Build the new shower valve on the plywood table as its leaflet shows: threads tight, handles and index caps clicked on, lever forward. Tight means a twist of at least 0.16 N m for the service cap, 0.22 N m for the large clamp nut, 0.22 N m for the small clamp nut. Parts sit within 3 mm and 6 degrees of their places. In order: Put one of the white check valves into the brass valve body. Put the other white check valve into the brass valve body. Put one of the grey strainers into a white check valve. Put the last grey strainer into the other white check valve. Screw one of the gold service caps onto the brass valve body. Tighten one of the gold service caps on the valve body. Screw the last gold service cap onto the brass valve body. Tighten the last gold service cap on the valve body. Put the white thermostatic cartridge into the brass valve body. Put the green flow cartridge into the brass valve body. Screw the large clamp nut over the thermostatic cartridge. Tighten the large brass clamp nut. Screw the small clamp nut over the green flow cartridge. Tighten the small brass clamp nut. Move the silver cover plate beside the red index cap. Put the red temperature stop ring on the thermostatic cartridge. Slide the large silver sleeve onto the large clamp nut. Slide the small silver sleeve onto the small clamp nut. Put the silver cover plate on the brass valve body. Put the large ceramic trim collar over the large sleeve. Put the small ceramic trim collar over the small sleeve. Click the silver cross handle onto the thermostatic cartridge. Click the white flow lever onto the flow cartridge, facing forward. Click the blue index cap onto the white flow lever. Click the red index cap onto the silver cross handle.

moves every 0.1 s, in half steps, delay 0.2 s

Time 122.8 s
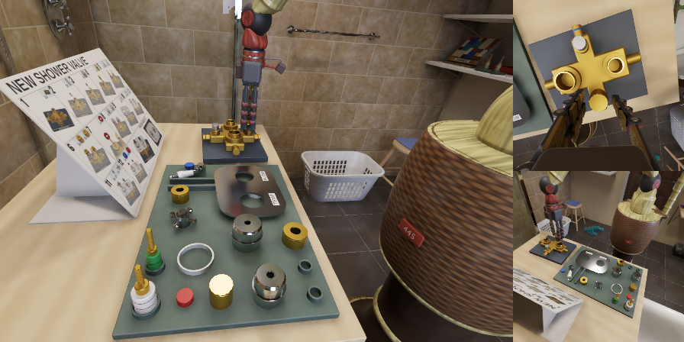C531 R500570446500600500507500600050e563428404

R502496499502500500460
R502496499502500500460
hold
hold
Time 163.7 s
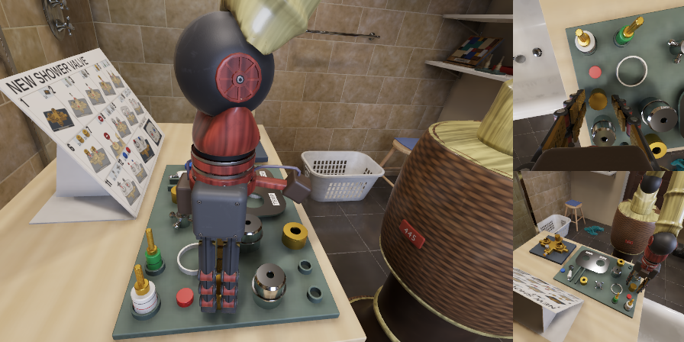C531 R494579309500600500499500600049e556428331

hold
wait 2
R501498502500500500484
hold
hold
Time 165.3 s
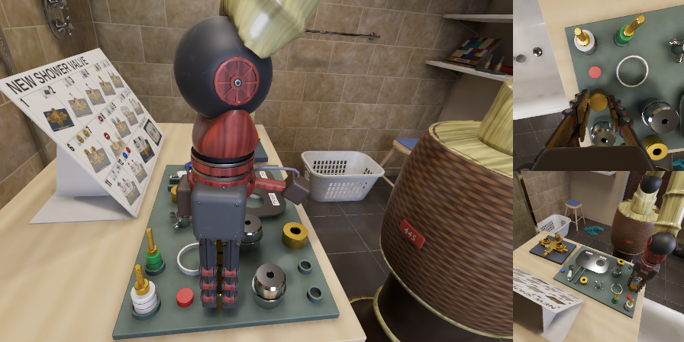C531 R494580309500600500499500600032e556428332

R503418503
R500420508500498500500
R499436520500494500500
R495456538500482500500
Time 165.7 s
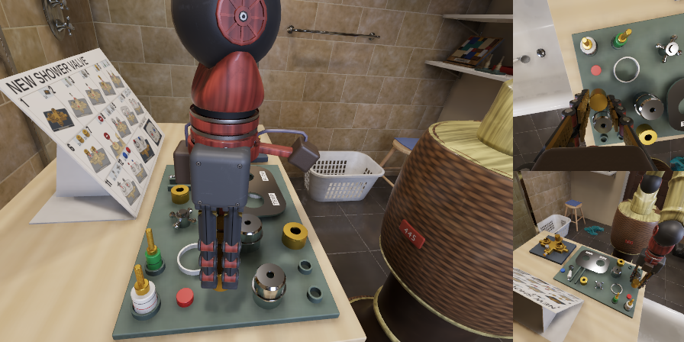C531 R494565309499600500499500600032e564418335

R493472554500470500500
R495486565502464500500
R494492567502464500500
R494494567502464500500
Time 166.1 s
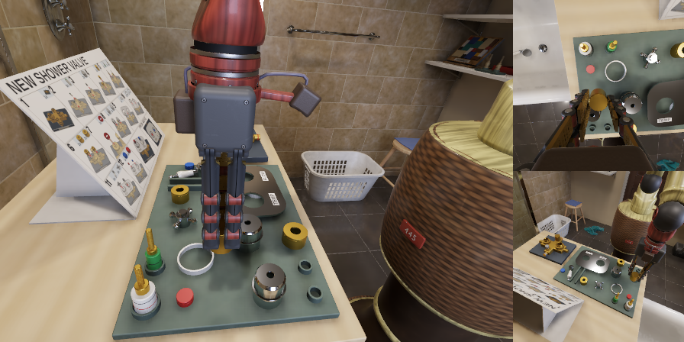C531 R493557317499600499483501599032e566415340

R492494566500464500500
R492496566500464500500
R492496566502466500500
R492494566502466500500
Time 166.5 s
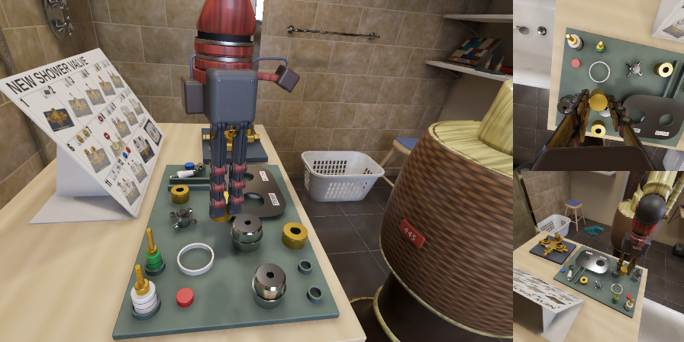C531 R491556331500600499457501590032e565414347

R494494567502464500500
R494494567502464500500
R494496567502464500500
R492496566500464500500
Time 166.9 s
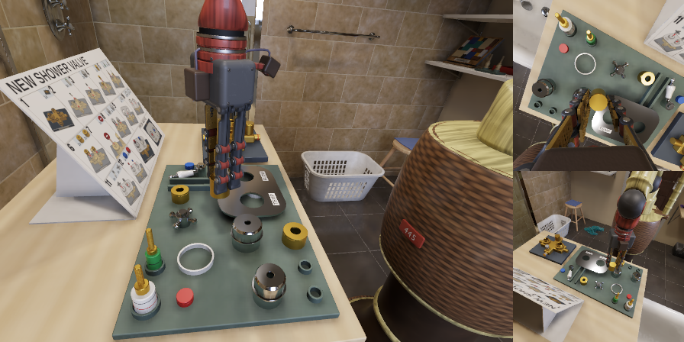C531 R489556344500600500437500578032e565414352

R493494564500464500500
R492494566502466500500
R494494567502466500500
R494496567502464500500
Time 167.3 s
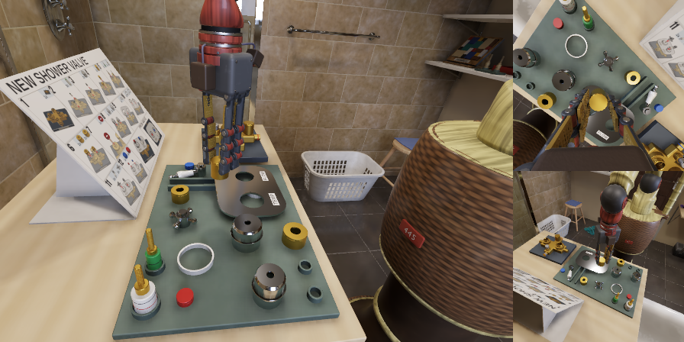C531 R487556358500600499419500558032e564414358

R494496567502464500500
R495496565502464500500
R493494564500464500500
R493494564500464500500
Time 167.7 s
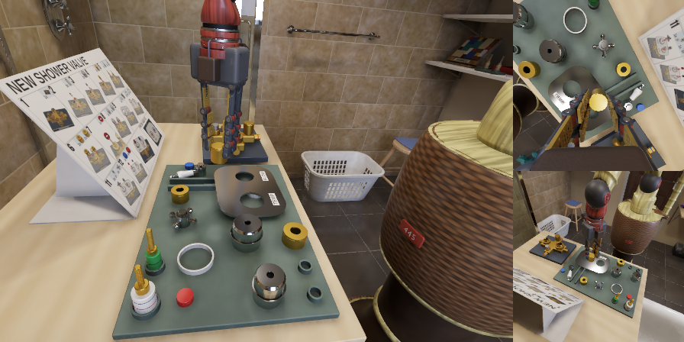C531 R485556372500600500406500534032e563415365

R492494566502466500500
R492494566501466502500
R495494565501464502500
R495494563502464500500
